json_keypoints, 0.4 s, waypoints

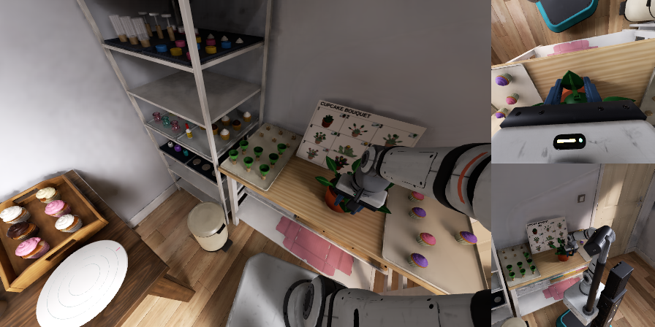R 354 -40 155, 9 -7 -99, 33 94 -4, 41. Base. Camera -2 177 641, 64 23 -74, 34 -94 0
{"arm": {"points": [343.3, -31.5, 273.9, 343.9, -68.2, 155.7, 363.7, -11.0, 153.5]}, "base": [0.0, 0.0, 0.000]}

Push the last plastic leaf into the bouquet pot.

{"arm": {"points": [345.4, -34.0, 272.3, 348.5, -64.8, 153.6, 364.7, -16.6, 152.4]}}
